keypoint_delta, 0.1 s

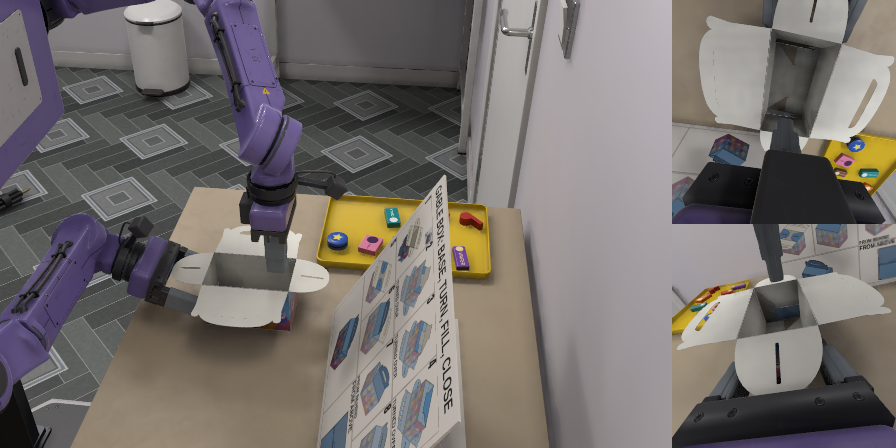R -187 801 917, 93 35 -11, -12 0 -99, 77. L -86 732 899, 0 100 0, 12 0 99, 0. Base. Camera 837, 0 59 81, 100 0 0

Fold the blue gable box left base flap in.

R500500500500501496501501505 L504519499501500500501500500 B500500500
